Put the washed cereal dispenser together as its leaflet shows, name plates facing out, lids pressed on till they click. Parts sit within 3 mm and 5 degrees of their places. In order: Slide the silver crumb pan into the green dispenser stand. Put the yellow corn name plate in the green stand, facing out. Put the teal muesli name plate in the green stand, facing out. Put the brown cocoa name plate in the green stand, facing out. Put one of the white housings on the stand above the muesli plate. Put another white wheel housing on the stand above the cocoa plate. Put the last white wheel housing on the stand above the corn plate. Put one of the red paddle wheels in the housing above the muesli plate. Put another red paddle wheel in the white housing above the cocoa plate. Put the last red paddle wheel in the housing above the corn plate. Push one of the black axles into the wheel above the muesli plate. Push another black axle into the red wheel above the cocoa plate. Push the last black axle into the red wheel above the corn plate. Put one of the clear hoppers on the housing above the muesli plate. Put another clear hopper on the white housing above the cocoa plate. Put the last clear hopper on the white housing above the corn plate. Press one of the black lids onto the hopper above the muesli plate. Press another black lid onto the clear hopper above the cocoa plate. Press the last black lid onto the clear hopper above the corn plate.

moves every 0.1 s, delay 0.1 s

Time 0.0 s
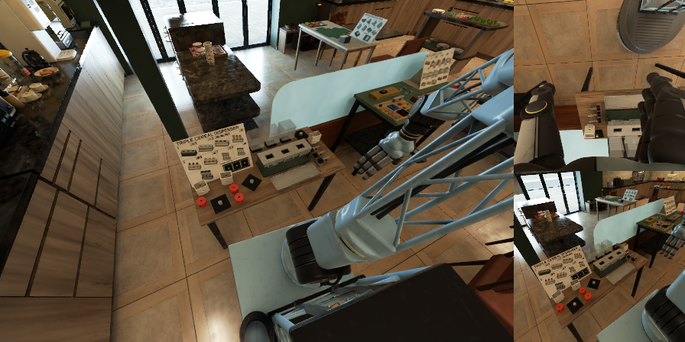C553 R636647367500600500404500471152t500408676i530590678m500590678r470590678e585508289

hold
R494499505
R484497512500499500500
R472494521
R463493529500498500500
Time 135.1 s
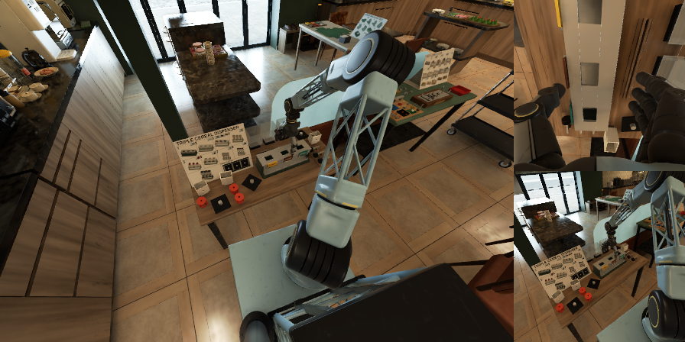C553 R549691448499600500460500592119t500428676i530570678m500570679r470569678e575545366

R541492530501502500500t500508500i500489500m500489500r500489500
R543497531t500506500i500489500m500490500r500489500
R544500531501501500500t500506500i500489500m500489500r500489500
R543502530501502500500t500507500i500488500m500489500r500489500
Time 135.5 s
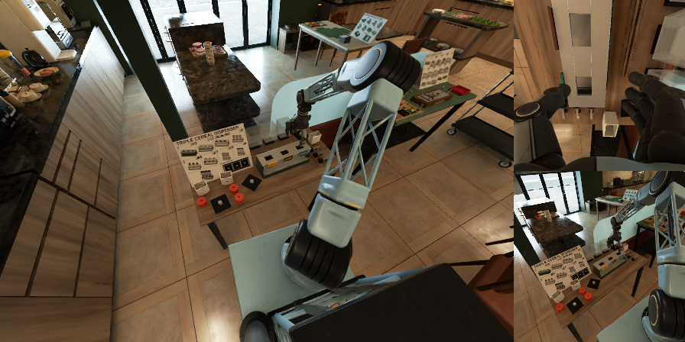C553 R567688460499600500462499592097t500436676i530556678m500557678r470556678e583550367

R538503527t500508500i500490500m500490500r500490500
R533504524t500509500i500495500m500495500r500495500e514522508
R525504518501501499500t500509500i500497500m500496500r500497500
R519504513t500510500i500498500
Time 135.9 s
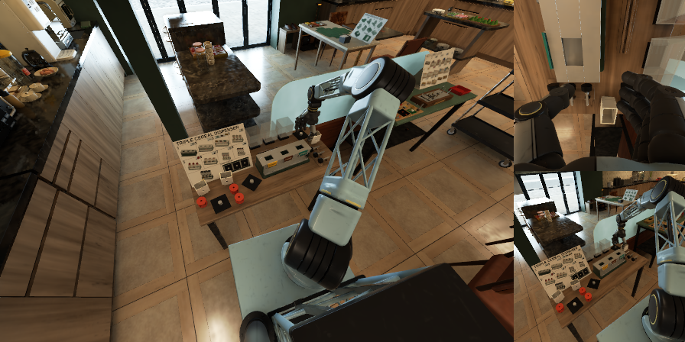C553 R582690471499600501463499593079t500445676i530546678m500547679r470546678e589560371

R513503510t500504499i500496499m500496499r500496499
R513504510501500500500t500501500i500499500m500499500r500499500
R521507515501501500500t500502500
R529512520m500501500r500501500
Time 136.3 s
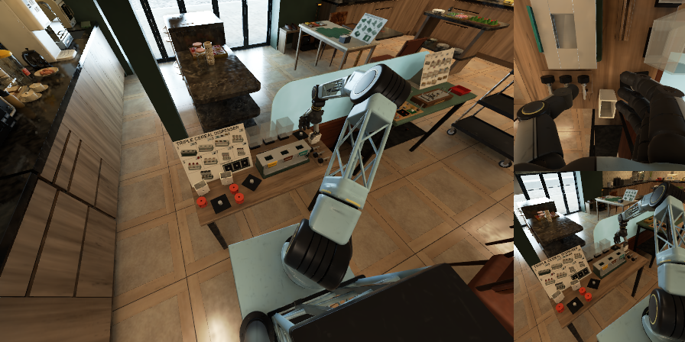C553 R588691476499600502464498593070t500450676i530544678m500544678r470544678e591566373

R534516524501501500500t500503500
R535518525
R531517522501501500500t500501500
R524515517501501499500
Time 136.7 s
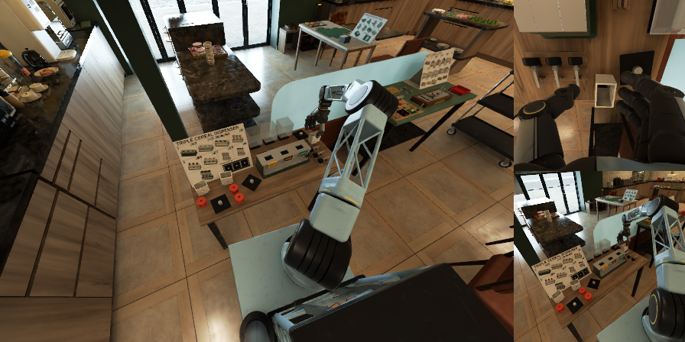C553 R602698486498600502465498594069t500453676i530545678m500544678r470545678e595579378

R516510512501501499500
R509505507
R504502504
hold
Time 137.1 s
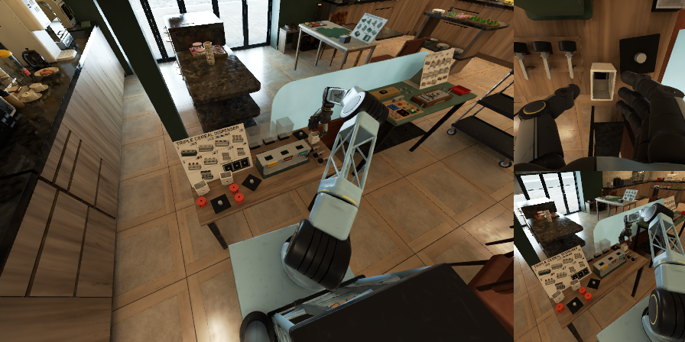C553 R609702490499600502466497594069t500453676i530545678m500545678r470545678e595590382

R500499500
hold
hold
R500500500
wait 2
R499506502501499500500
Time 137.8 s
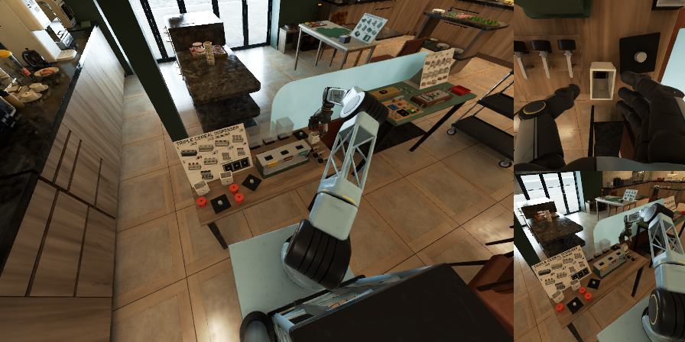C553 R609702491499600503466497594069t500453676i530545678m500545678r470545678e595590382

R499513505e503513502
R499518504e502516503
R500518502500499500500
R499512500
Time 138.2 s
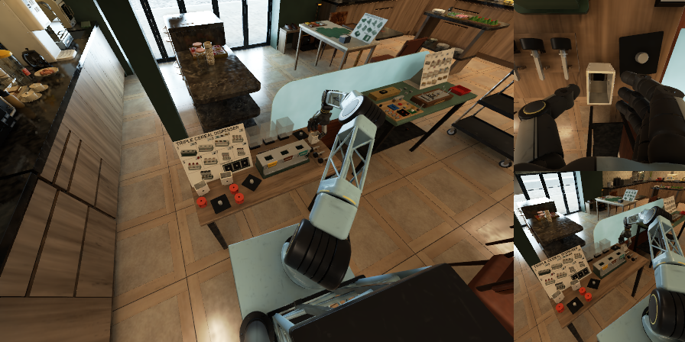C553 R608707492499600503465497594069t500453676i530545678m500545678r470545678e596594382

R499507500
R500504500
hold
hold
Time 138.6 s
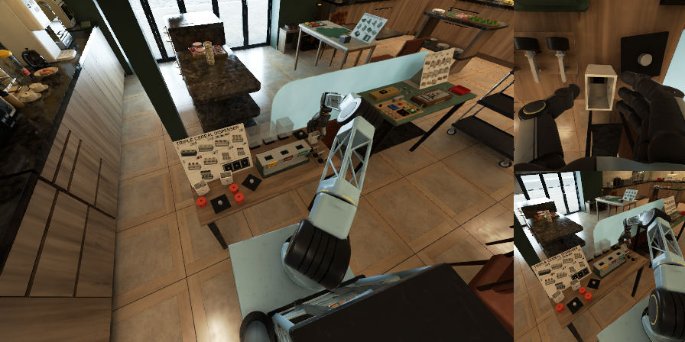C553 R608710492499600503465496593069t500453676i530545678m500545678r470545678e596597383

Rt500503500i500496500m500496500r500497500
Rt500505500i500495500m500495500r500495500
Rt500505500i500495500m500495500
Rt500505500i500495500m500495500r500495500
Rt500505500i500495500m500495500r500495500
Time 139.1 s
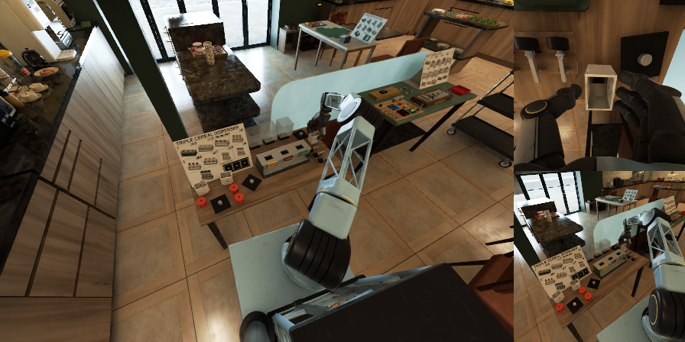C553 R608710492499600503465496593060t500457676i530540678m500540678r470540678e596597383

Rt500505500i500495500m500495500r500495500
Rt500505500i500495500m500495500r500495500
Rt500505500i500495500m500495500r500495500
Rt500505500i500495500m500495500r500495500
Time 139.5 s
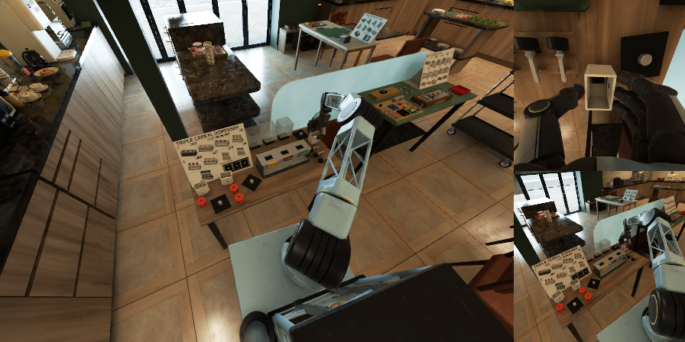C553 R608710492499600503465496593049t500462676i530534678m500534678r470535678e596597383

Rt500501500i500495500m500499500r500495500
Rt500509498i500496499m500496499r500496499
Rt500518495i500492498m500491498r500492498
Rt500526492i500488497m500488497r500489497
Rm500488497r500488497
Rt500525492i500486496m500486496r500487496
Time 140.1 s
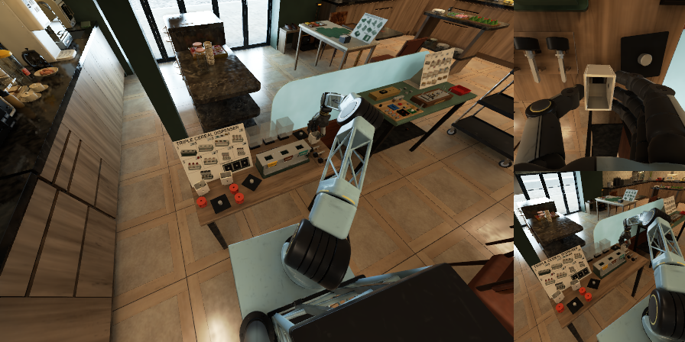C553 R608710492499600503465496593045t500464676i530532678m500532678r470532678e596597383

R500495500
R500487500
R500483500
R499486499
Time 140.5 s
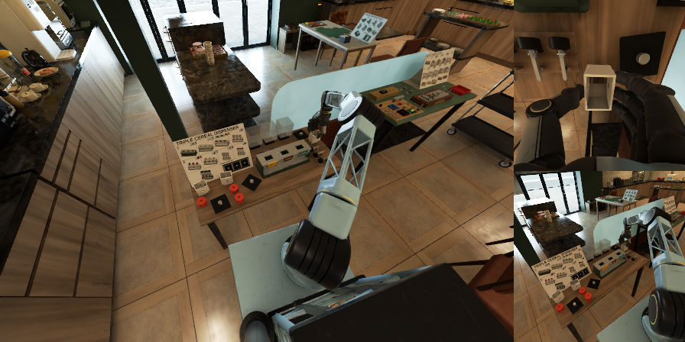C553 R609707492499600504465496593044t500465676i530532678m500532678r470532678e596595383

R499492500
R500496500
hold
hold
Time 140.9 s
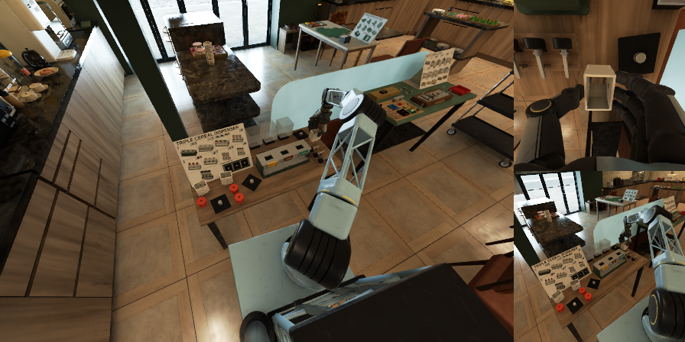C553 R609704492499600504465496593044t500465676i530532678m500532678r470532678e595593382

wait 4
R494492494
R489482487
R483470480
R479465475500499501500
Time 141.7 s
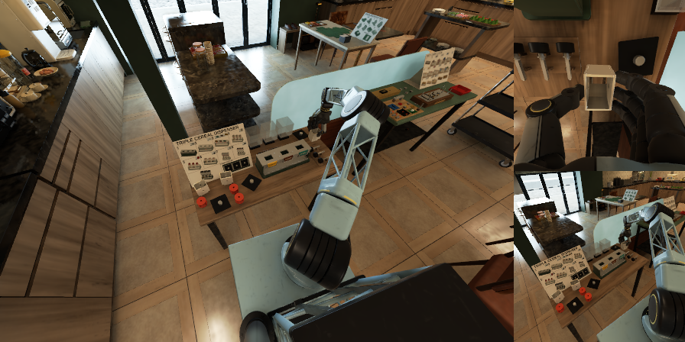C553 R606701489499600504465496593044t500465676i530532678m500532678r470532678e596587380

R476462473
R476461472500499500500
R476464473499499500500e497458477
R478470475499498501500
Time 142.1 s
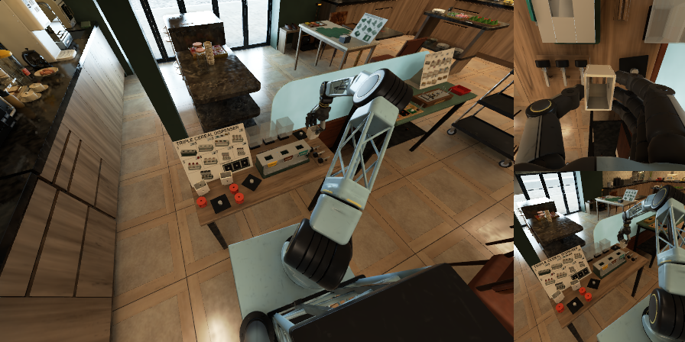C553 R597686479499600505464495593044t500465676i530532678m500532678r470532678e594566371

R483481478
R485489482
R488494486
R490496488
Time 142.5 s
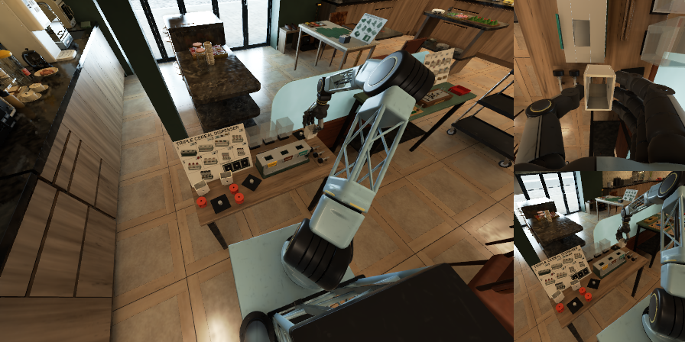C553 R589677469498600504462495592044t500465676i530532678m500532678r470532678e593554364

R485497482499499500500
R478499475
R475501473500499500500
R478505475
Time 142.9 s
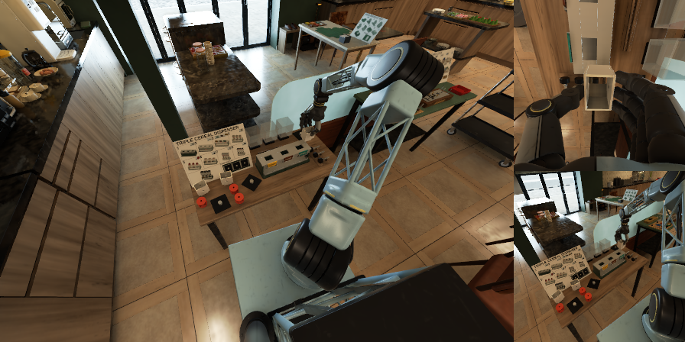C553 R582676462499600504461496592044t500465676i530532678m500532678r470532678e591547360

R485508482
R492509490499499501500
R497506496
hold
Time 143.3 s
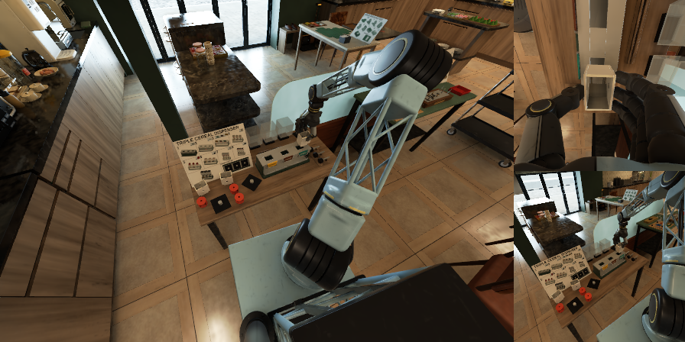C553 R576679454498600504461496592044t500465676i530532678m500532678r470532678e588543358

R499499500500500500500
hold
R500500500
hold
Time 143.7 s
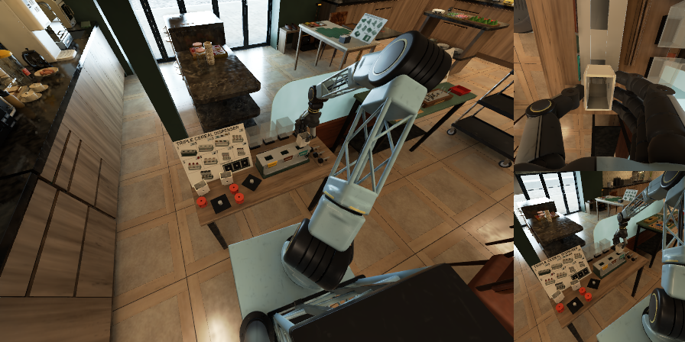C553 R575680454498600504460496592044t500465676i530532678m500532678r470532678e588543358

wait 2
R494501497
R489504494
R490506494
R495507497
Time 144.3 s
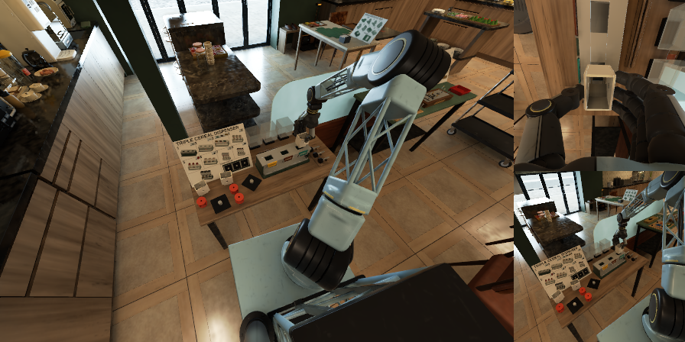C553 R573681453498600504460496592044t500465676i530532678m500532678r470532678e587543358

R499507499e503504502
R500507500
hold
hold
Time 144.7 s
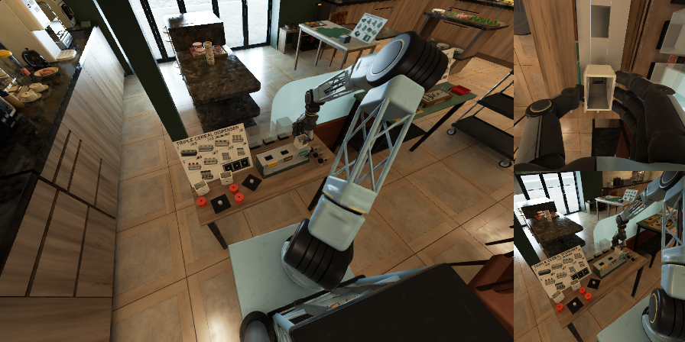C553 R572684452498600503460496592044t500465676i530532678m500532678r470532678e588544359

hold
hold
R500500500
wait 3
R500505500
R500509500
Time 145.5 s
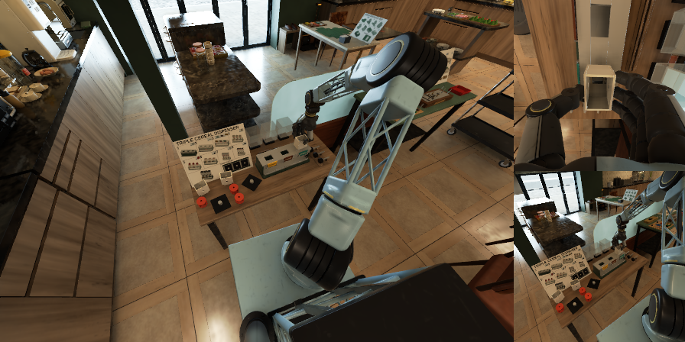C553 R572684452498600504460496592044t500465676i530532678m500532678r470532678e588544359

R500510500
R500507500
hold
Rt500519495i500490497m500490498r500490498
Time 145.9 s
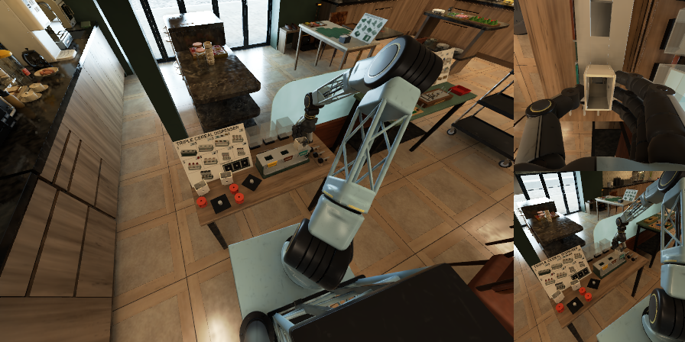C553 R572688452498600503460496592044t500465676i530532678m500532678r470532678e588546360

R500501500t500506498i500496499m500497499r500497499
Rt500499500i500501500m500501500r500501500
hold
Rt500499500i500501500m500501500r500501500
Ri500501500
Rt500497500i500503500m500503500r500503500
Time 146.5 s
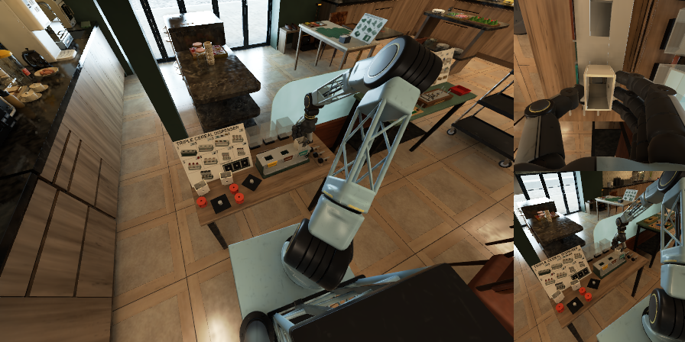C553 R572688452498600504460496592048t500462676i530534678m500534678r470534678e588546361

Rt500493500i500508500m500508500r500507500
Rt500489500i500510500m500510500r500510500
Rt500493500
hold
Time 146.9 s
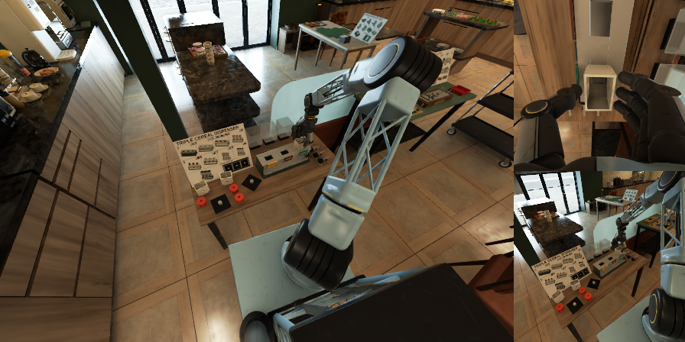C553 R572688452498600503460496592063t500455676i530542678m500542678r470542678e588546361

hold
R500498499
R500489499
R500480500
R499479500
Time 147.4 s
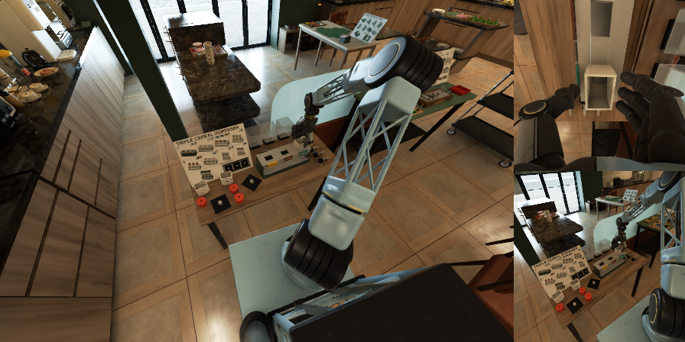C553 R572687452498600504460496592067t500454676i530544678m500544678r470544678e588545360

R500485500
R500493500
hold
hold
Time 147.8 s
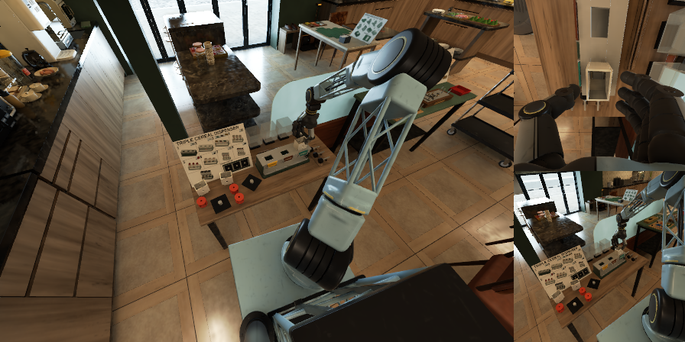C553 R572680452498600504460496592067t500454676i530544678m500544678r470544678e587542357

hold
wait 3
R493494497
R484489493
R470490487501501499500
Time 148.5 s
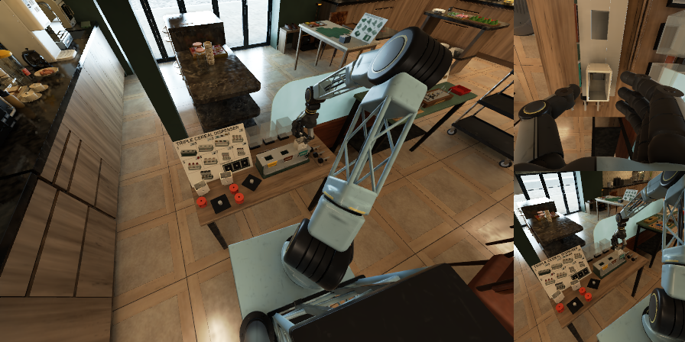C553 R570679451498600504460496592067t500454676i530544678m500544678r470544678e586541357

R460497483500502499500e481487496
R453502481500502500500
R451505479
R448504478500502500500
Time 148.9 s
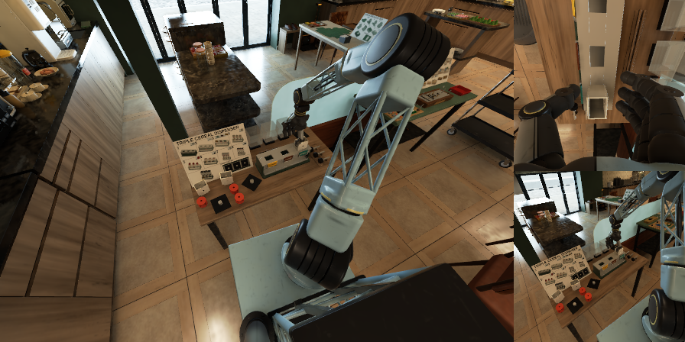C553 R553678444499600504463496593067t500454676i530544678m500544678r470544678e578535355

R447505477499502500500
R448505478499502500500
R449505478500502501500e474493501
R449505478500502501500e474494501
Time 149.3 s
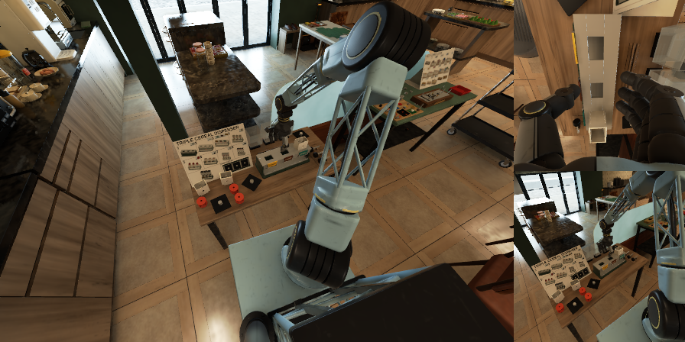C553 R531680435499600504465496594067t500454676i530544678m500544678r470544678e566531355

R449506478500502500500e472496502
R450508479499502500500
R452508480499502500500
R460508482
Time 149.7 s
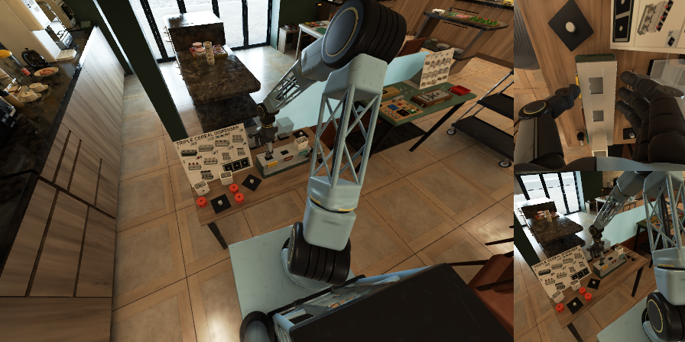C553 R510683426499600504469496595067t500454676i530544678m500544678r470544678e554529356

R468507486500501500500
R478505491
R484504493500501501500
R482505492500501501500
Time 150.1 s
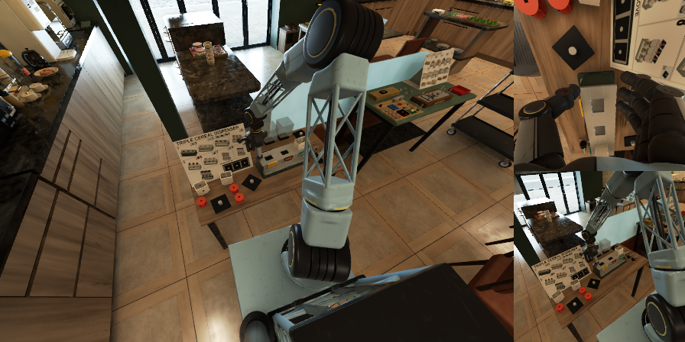C553 R498685421500600504470496595067t500454676i530544678m500544678r470544678e544529357

R475507489
R464511485500501500500
R456514481500502500500e470507505
R452517479500502500500e466509506
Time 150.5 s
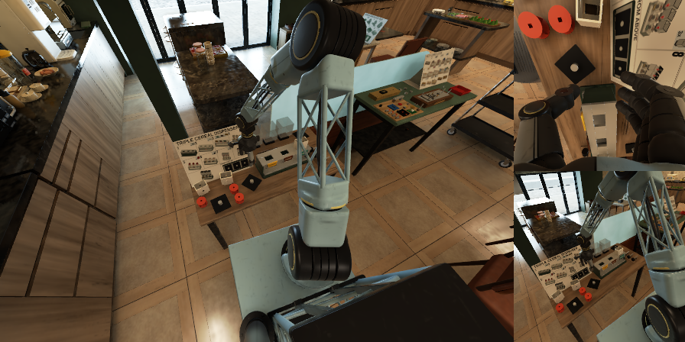C553 R486689415499600504472496596067t500454676i530544678m500544678r470544678e536530358

R452518479500502500500e462510505
R453518480500502500500e461510505
R455519481500502500500e462512504
R462516484e467511502
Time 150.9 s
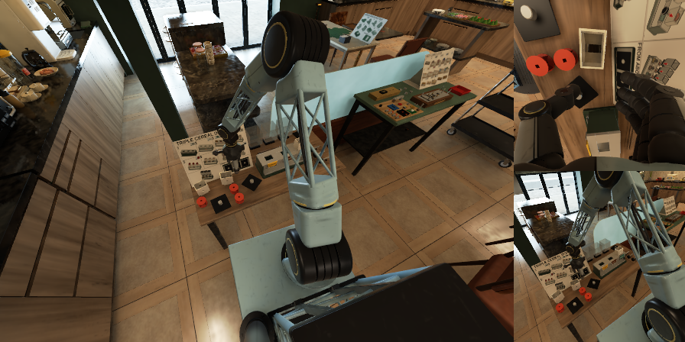C553 R466697407500600503475497597067t500454676i530544678m500544678r470544678e521534361

R470514486500501500500e474509501
R479508491
R487506494
R494503497
